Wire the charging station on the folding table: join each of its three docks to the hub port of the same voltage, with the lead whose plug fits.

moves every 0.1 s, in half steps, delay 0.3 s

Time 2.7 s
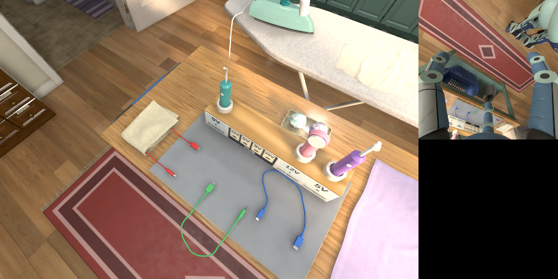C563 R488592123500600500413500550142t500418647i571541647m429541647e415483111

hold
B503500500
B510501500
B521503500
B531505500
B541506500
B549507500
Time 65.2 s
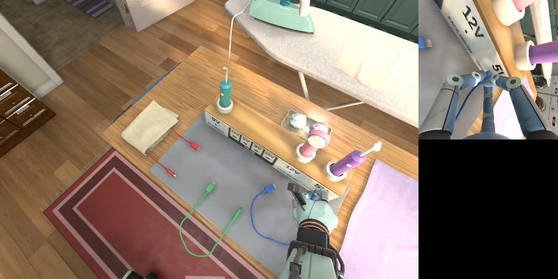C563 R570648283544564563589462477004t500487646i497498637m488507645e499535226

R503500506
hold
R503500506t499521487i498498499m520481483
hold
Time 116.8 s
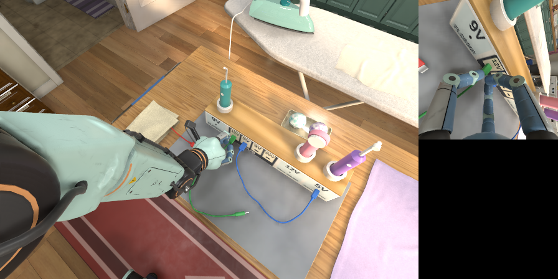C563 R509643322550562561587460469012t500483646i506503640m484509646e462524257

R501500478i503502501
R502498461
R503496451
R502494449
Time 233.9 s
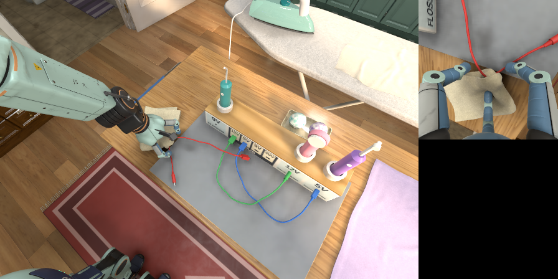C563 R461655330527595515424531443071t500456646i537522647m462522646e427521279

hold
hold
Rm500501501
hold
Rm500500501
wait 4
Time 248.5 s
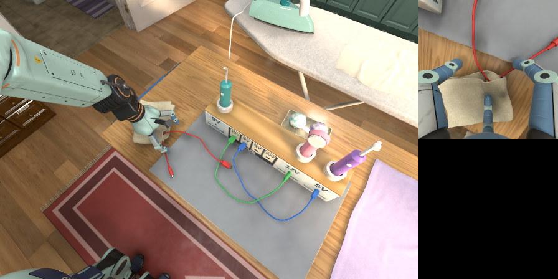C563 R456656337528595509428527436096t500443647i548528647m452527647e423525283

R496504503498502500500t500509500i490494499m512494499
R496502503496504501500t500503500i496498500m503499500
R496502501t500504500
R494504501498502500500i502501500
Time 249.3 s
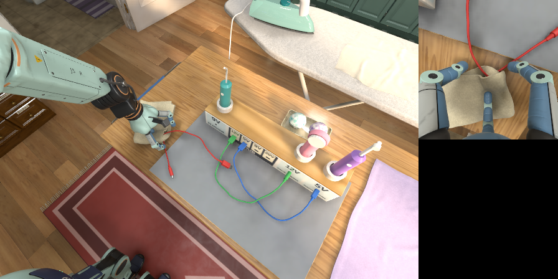C563 R454656338528596505426525438079t500452647i541524647m460522646e422527284

Rm496504501
Rm496504500
hold
Rm496504500
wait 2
R500504502502494502500
R503506504507488505500
R502508502509488507500
R500508500509494507500
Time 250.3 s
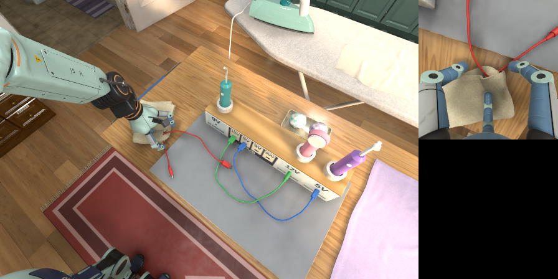C563 R454656338527596506426525438080t500452647i541524647m459524646e422526284

R500508500507498505500m496504501
R500510500505500503500
R500512500502500502500
R500514502m495505501
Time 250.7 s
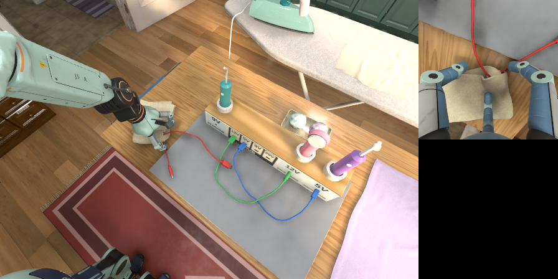C563 R454657338522597513429525435080t500452647i542524647m459524646e425525283

R500518502
R502520502498500498500
R502522500i498500500m493506501
R504524499
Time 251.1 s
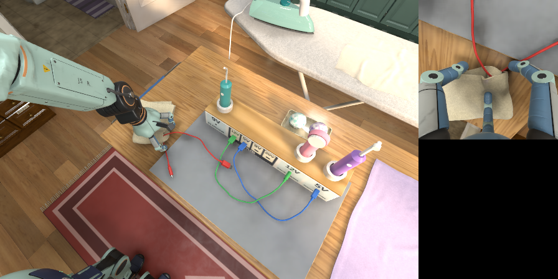C563 R454658338520597515428525435080t500452647i543524647m460523646e425526283

Rm492508502
R504522501i498500500
Rm492509503
Rm492510504
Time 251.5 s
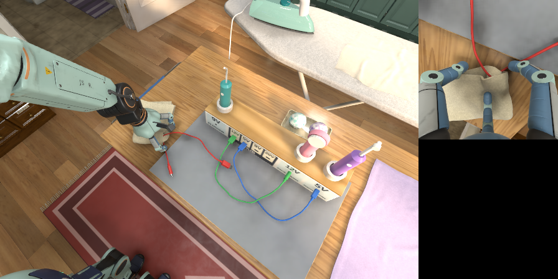C563 R454659338519597516428525435080t500452647i542524646m459522644e426526283

hold
R504522501500500498500i498501501m492511504
R504524501502500500500m491511504
R504526501504500501500m490512504
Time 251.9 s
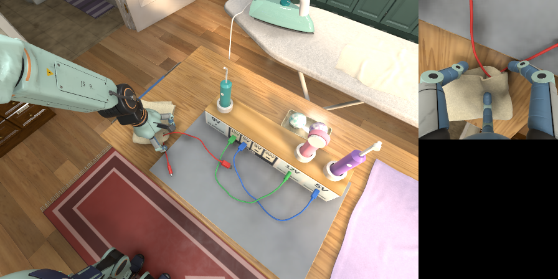C563 R454659338519597516428525435079t500452647i542524646m459522645e426526283

R504526501505498503500
Rm490513503
Ri498502501m490514501
R505526505501500496500m490515501
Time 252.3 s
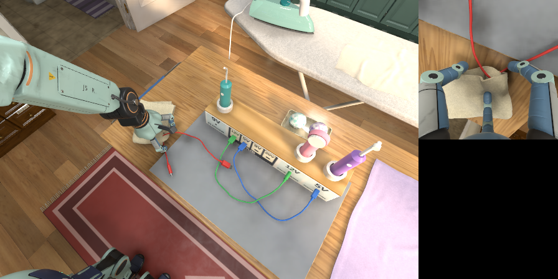C563 R454659338515597520427524436079t500452647i542523646m460521647e428525281

Rm489515500
Rm489515500
R503528504m489516500
R501526504499496496500t500499499i500502501m487517499
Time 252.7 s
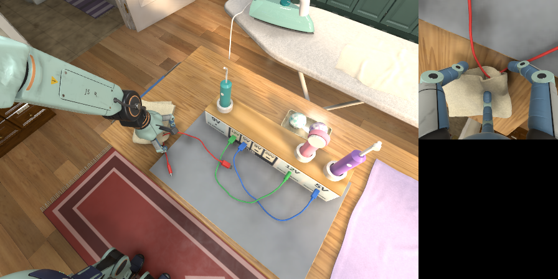C563 R454659338514597521427524436079t500452647i542524646m460522648e428525281

R496526503499484496500t500499500i500503502
R492526501501472496500t500497500i501504502m485518499
R490526498501466496500i501503502m486518499
R491528497502470498500t500497500i502504502m487518499
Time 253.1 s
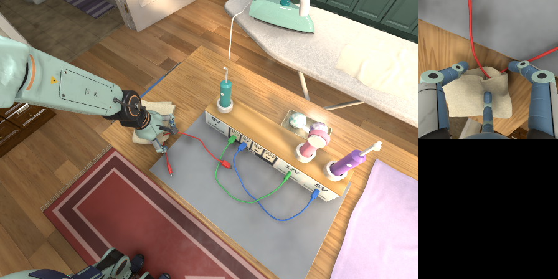C563 R454659338514597520429524434081t500451646i542524646m458523647e428525281

R500528502502494498500
R507528507500518498500t500497500i504504501m491516498
R510528511500530498500i505504501
R514528512501534496500t500497500i506505501
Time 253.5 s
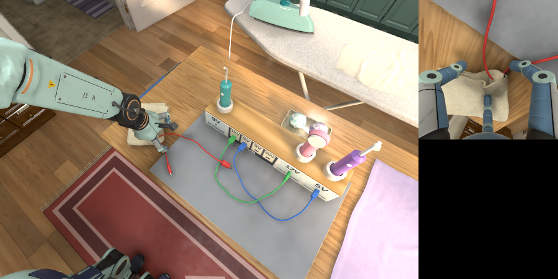C563 R452659338510597523442524422091t500448647i544526647m449528646e428525281

R518526511501534494500i505507501m490505500
R520526511501536494500t500497500i506508501
R522526511501536494500i506510500m493497502
R520526511501528492500t500497500i508511500m494494503
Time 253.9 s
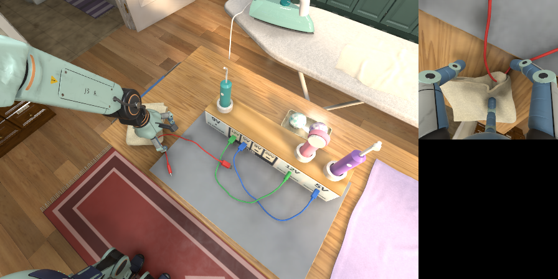C563 R453659339513597519427523436100t500445647i547524647m450542644e428526282

R509526509501504492500i508512500m496491504
R499526508501480492500t500497500i509513500m496489504
R493528507499470492500i509513500m496486504
R491528505499468492500t500497500i510513499m494487502
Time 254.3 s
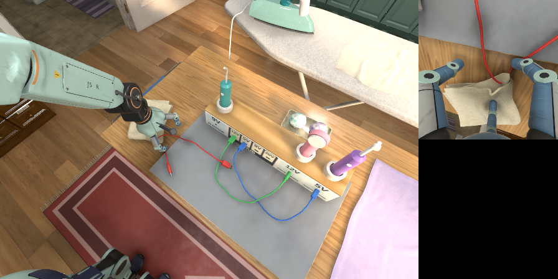C563 R456659340517597516415523452108t500442647i550526647m445545644e428528283

R490528502501466492500i510513499m494490502
R490528498501466494500t500497500i511512499m493496501
R487528496501468496500i512511499m492502500
R489528496501474496500t500497500i513511498m490509499
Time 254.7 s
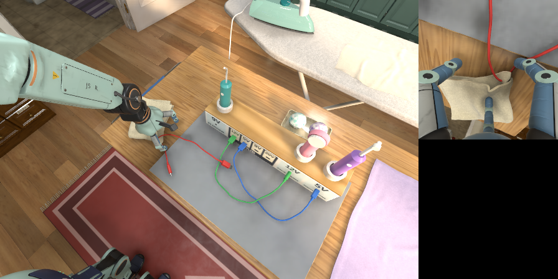C563 R453659341514597519429523434106t500439647i552531647m446528647e427527283

R498528500501496496500i514510498m488514499
R509528505502520498500t500497500i516510497m486517498
R515528508504532499500i516510497m485520497
R520528509502536498500t500497500i517511496m482519496
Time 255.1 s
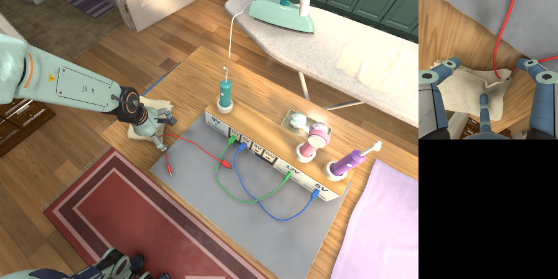C563 R451659341512597521444524421106t500436647i553534647m447518648e426526283

R522530509499536496500i517511496m481514496
R524530509501536494500t500497499i518512495m479510495
R526530508501538494500t500498500i518512495m477505496
R522530509499530492500t500497500i520514494m477501496
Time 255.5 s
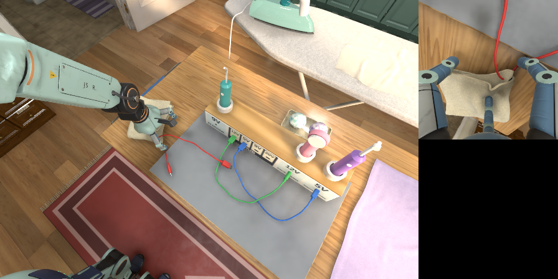C563 R453658343514597518428523435115t500433647i556533647m447537646e427528283

R507528507499506492500i520514494m479498497
R492528503501482492500t500497500i522515493m478496497
R484528500501470492500i522514492m476495496
R480528499501466492500t500497500i523514491m473497494
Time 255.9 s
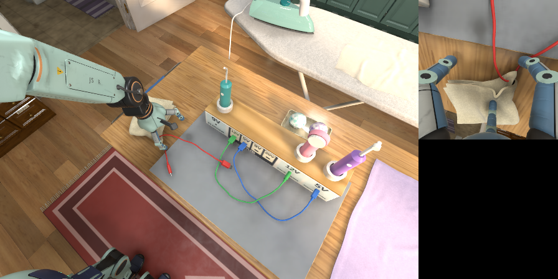C563 R457658344517597514416522451126t500430647i559534647m443547645e427530284

R481528497501468494500i524513490m472503492
R481526495501468494500t500497500i525513489m470510490
R480526491501468496500i525513489m472515489
R486524490503474495500t500497500i525513488m480516490
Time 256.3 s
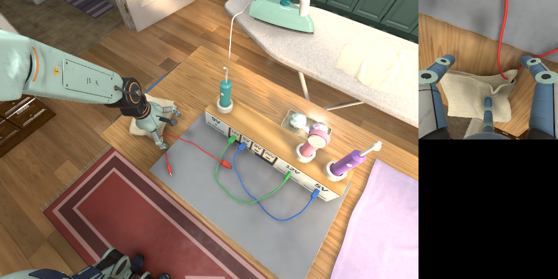C563 R453658344514597518429523433125t500426647i561537648m441528648e426528284

R501524496504498497500m483516490
R512524500502520498500t500498500i525513487m487515491
R519524503502530498500m489513492
R523522507502534498500t500498500i526513487m489508494
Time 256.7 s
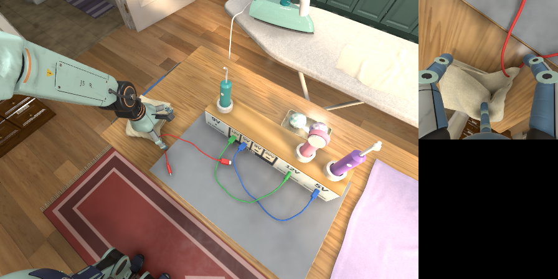C563 R449658344513597521444524421142t500423647i565539647m424535645e425527284

R525524506502536498500t500498500m490502496
R525524504501534496500m493497498
R518522497503522495500m499494502
R511518494i518511488m503491504
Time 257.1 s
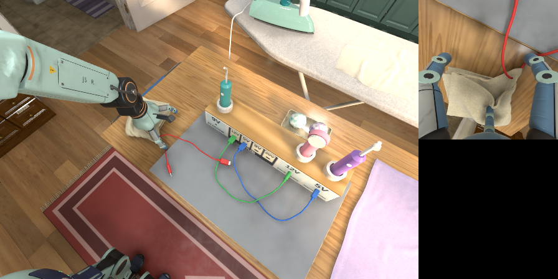C563 R452659346516597517428523434142t500421646i569540647m419551640e425530285

R507514493m505489505
R507510493m507488505
R507506495i516509489m508489505
R506504497i515507490m508490505
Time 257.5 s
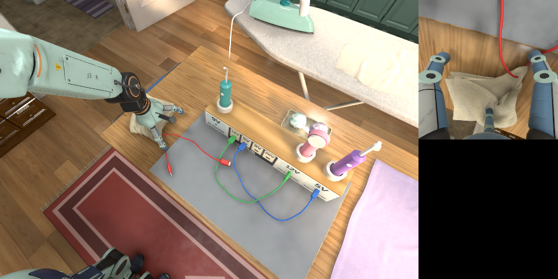C563 R454659347518597515421523443142t500419646i573542646m419549641e426531285

Ri512505492m509492505
Ri510503493m509493504
Ri509502495m509494504
Ri507501496m509495504
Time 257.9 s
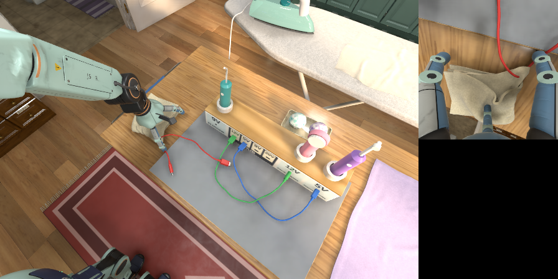C563 R455658347518597517421524444142t500420647i576546643m424541644e426530285

Ri506500498m509496504
R503506495i505499498
R503500495i503498499m509497503
R504492497i502498499m509497503
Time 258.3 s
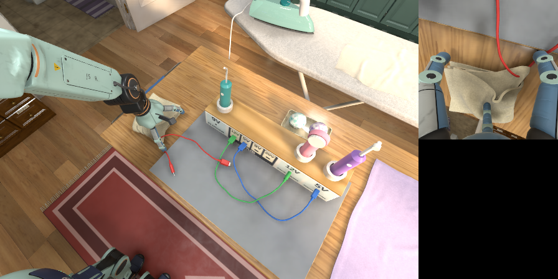C563 R455658347518597518420525445142t500420647i576546643m427538646e426530285

R502484500i502498500m509498502
R502476500498500498500i501498500m506500501
R502474498502500502500i497498502m503501501
R503478495509500505500t500501500i493498503m500501499
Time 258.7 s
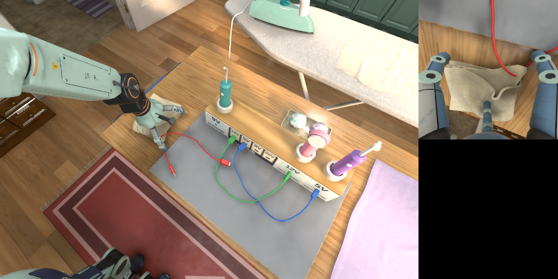C563 R455657347519597517420525445142t500420647i575543644m433537648e425528284

R503488493509502505500t500506502i487495506m503498501
R505496491507502505500t500505500i492497502m499500498
R505500491505502503500i495498500m498501498
R505498491505504503500t500502499m499500498
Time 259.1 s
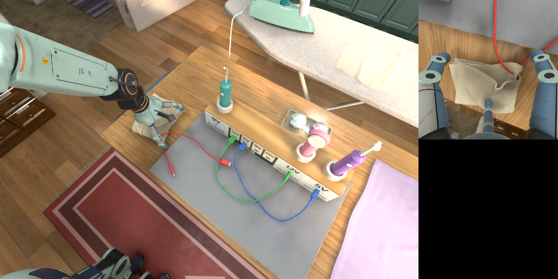C563 R456651346517596521420526446141t500420647i573541645m437537649e426524281

R505498491505504503500t500502500i498499499
R505498491505504503500i497498501m503498501
R504500489505504503500t500508502i489494503m511494502
R502500490t500504500i496498500m504498500
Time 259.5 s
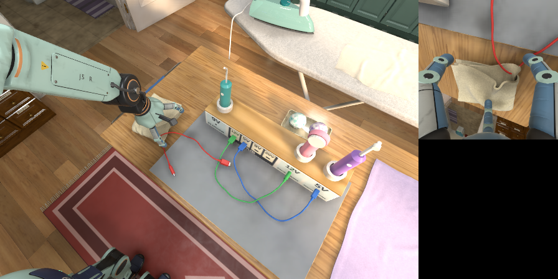C563 R456651344515596524418525449132t500426647i565538647m437537647e427522279

R502500490502504502500
R501500492503504504500t500500498i501500498m500500498
R503502491502504502500t500501499i498499499m502499499
R503502491502504502500t500508500m503498500
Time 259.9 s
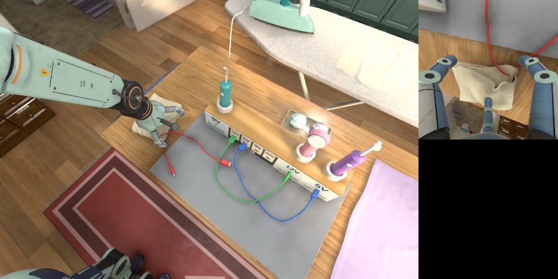C563 R457651342514596526416525452118t500432648i558534648m444533648e428521278

R502502490500504500500t500505500i496498500m504498500
R502502490500506500500t500504500i496498500m504497500
R503502491500506500500t500502500i496497500m504498500
R505502491498506498500t500508500i496497500m504498500
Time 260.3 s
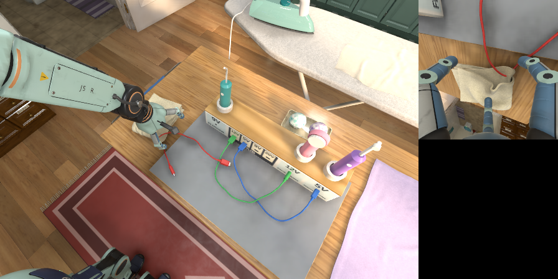C563 R458651341513595527414525455113t500436647i557533647m445532647e429520277

R503504491498506498500i496497500m504498500
R503504493496506499500t500508500i496498500m504498500
R503504493496506499500t500501500i495498500m504497500
R501504494495506497500t500506500i495498500m504497500
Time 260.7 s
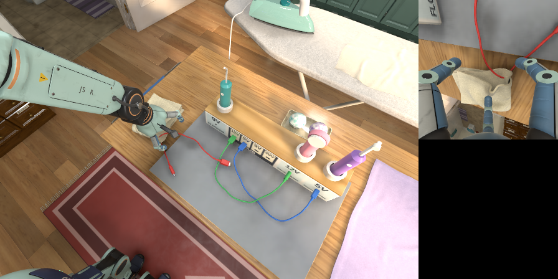C563 R459651339515595526413525459102t500442647i552530647m450529647e429520277

R501504492493506497500i496498500m504497500
R503504493493506497500t500501500i496497500m504498500
R501502496496504499500t500502500i496497500
Rt500504500i494497500m506497500
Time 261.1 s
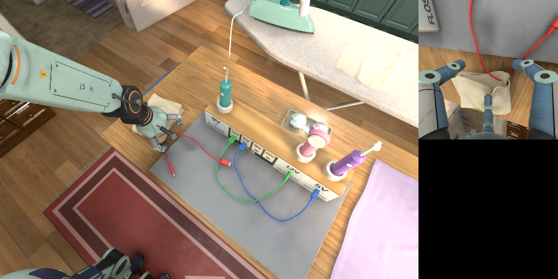C563 R459652337518596522411525462090t500448647i547527647m454526647e428520278

R500500500t500501500i499500500m501500500
Rt500506499i492495499m509495499
Rt500499500i501500500m498501500
hold
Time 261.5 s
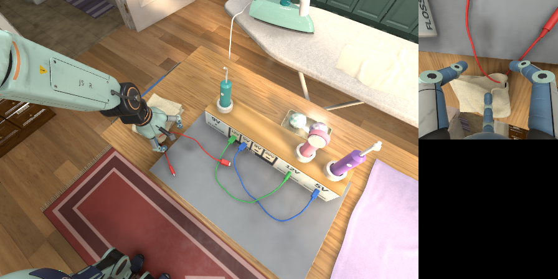C563 R459652336519596519410525463080t500452647i542524647m459524647e428521278

hold
Rm498501500
hold
hold
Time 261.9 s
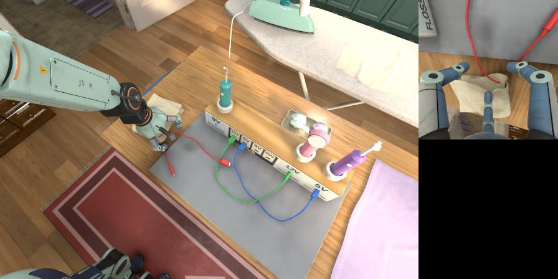C563 R459652336519596519410525463080t500452647i541524647m459524647e428521278

hold
Rt500501500i499500500m501499500
R498506498496504499500t500502500i497498500m503498500
R494512499491508495500t500507499i491495499m509495499
R492516501489510496500t500505500i496498500m504498500
R494516499491510497500t500505500i497498500m503498500
R498512498495506497500t500506499i493496499m507496499
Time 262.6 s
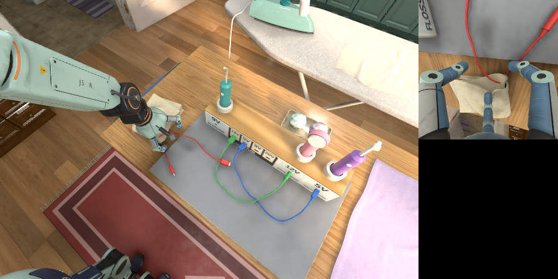C563 R459653336520597517410525464078t500453647i541523647m459523647e427522279

R498512498498502498500t500500501i499500500m501500500
R498512500t500499500
R500512500t500498501
R500512500
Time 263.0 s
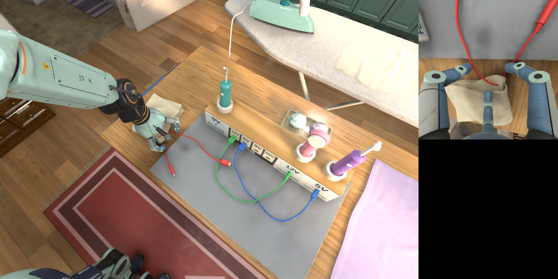C563 R458656336523597511409525468062t500460646i534519646m466519646e426525282

R500512500
R500512502m498501501
R500514500
R500516500m497502501
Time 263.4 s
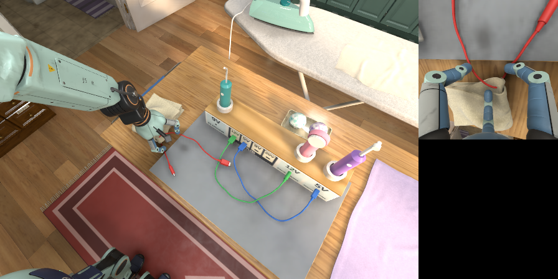C563 R458659336523597511409525468066t500458647i535521646m466520646e427526283

R502520500498500498500i500500501m496503502
R502524502i500501501
R502526502496500499500m496504502
R504526501m496506503
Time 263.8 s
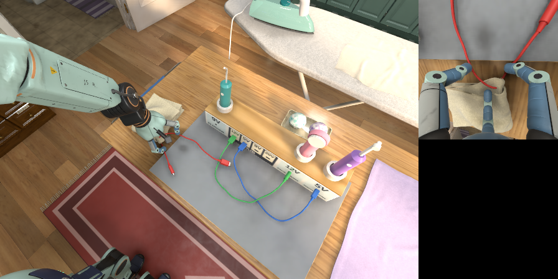C563 R458659336523597511409525468065t500458647i536520646m466518645e427527283

Ri500503502m495507503
Rm495508503
Ri500504502m494508503
R504526501499498496500t500499500i501505502m492510504
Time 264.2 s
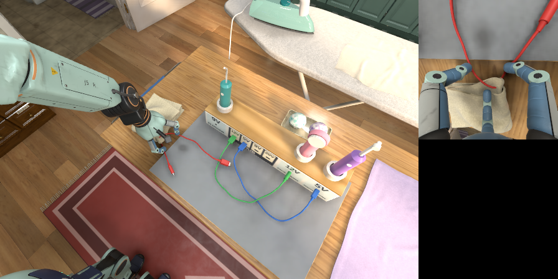C563 R457660336522597510408524468065t500458647i536519646m466517645e427528283

R500526502497486496500i501506502m492511504
R495526505497472496500t500497500i503507502m490513504
R491528505497466496500t500498500m489515503
R490528503497468496500t500497500i505507502m487519503
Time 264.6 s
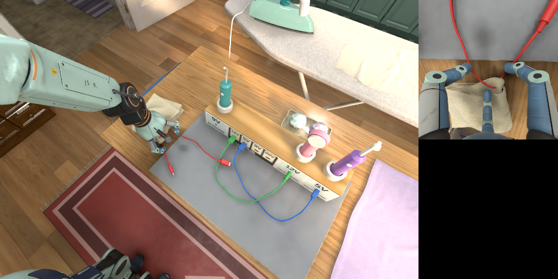C563 R457660336522597511409524466065t500458647i536519646m465517645e427527283

R497528505497490496500i505506502m485522502
R505530503497514496500t500497500i507507502m483525502
R511530504497526496500m481526501
R513532504497530496500t500497500i508508501m478526500
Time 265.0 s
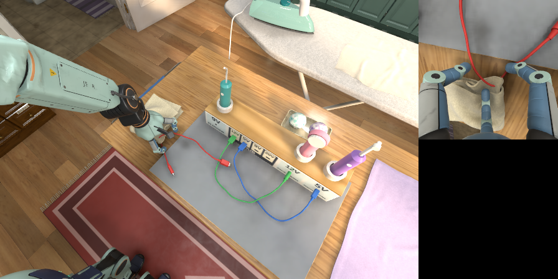C563 R456660336520597514418524448068t500455647i538522646m466513646e426527283

R515534504495530497500i508509501m476524500
R515534504495530495500t500497500i509510501m473521500
R517534504495532495500i509510501m470517500
R515536504495528495500t500497500i511511500m467515500
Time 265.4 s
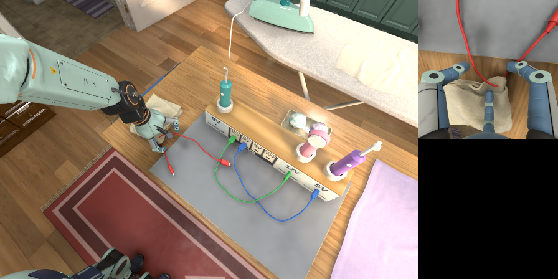C563 R457659337522597510410524464075t500452647i540522647m467525645e427529284

R505536505495506493500m466511500
R495534507495482491500t500497500i512512499m463507500
R487536508495470491500i513511499m462505500
R485536508495468493500t500497500i515511499m461506499
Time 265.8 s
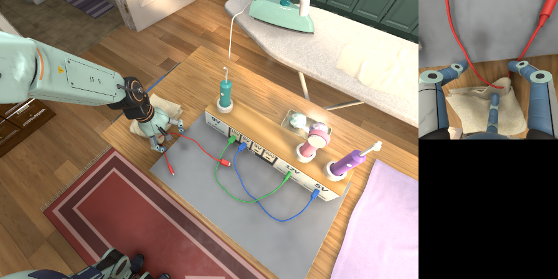C563 R460659337522597505404522481084t500449647i542524647m467538643e427530284

R483534507495468493500i515511499m460506498
R483534505497466492500t500497500i517511498m459510496
R483534505497466492500i518511498m459514495
R484532504497472494500t500497500i519512498m459519494
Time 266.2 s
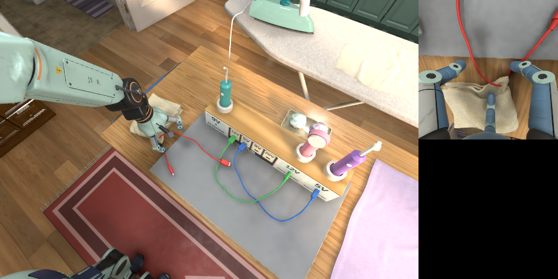C563 R458659339521597510412523459085t500446647i544527647m462525645e427529284

R493530507499492494500i521512498m459524494
R505530509499516496500i521512498m459527493
R512530510497528496500t500497499i523513497m457529491
R514532510497530496500t500499500
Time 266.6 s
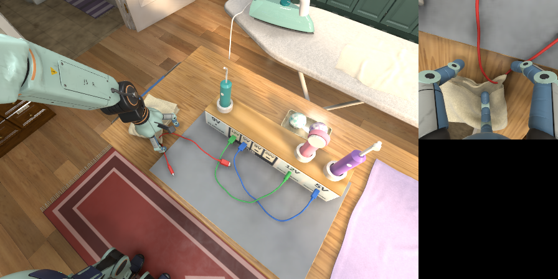C563 R455660339520597514423524441087t500443647i545528646m458516645e426528284

R515532508497532494500t500497500i526513496m453524489
R515534508497534494500t500499500i525512496m453518489
R517534507497534492500t500497500i528512495m450515488
R515534506495528493500t500499500i527511495m452511490
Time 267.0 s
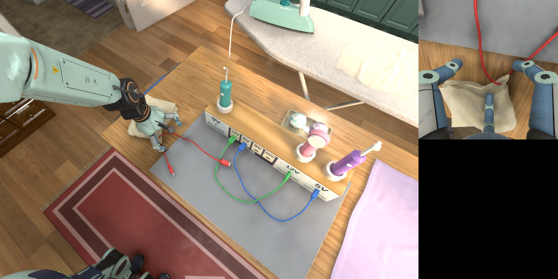C563 R457659340521597511413523456095t500441647i547530646m460531644e426530284

R505534509497508490500t500496500i531512493m449507488
R493536509497484490500t500499500i531510493m451502490
R485534510497472490500t500496500i534511491m447502488
R485534508498472490500i535510491m449504487
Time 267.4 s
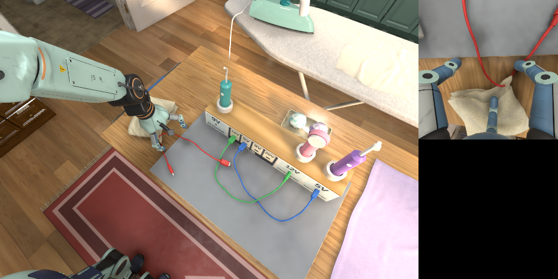C563 R459659340521598506407522472104t500439647i549533647m458541642e427531285

R489534508498482490500i536510490m449508486
R495532505i536508490
R501528504i536508489
R503522504i537509489m455516486
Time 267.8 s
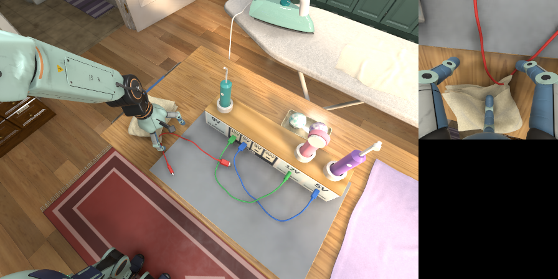C563 R457659342520597511414523454106t500435647i550535647m451526645e426530285

R502518502m455517486
R500514502i537508488
Rm461517485
Ri536508487m462517485
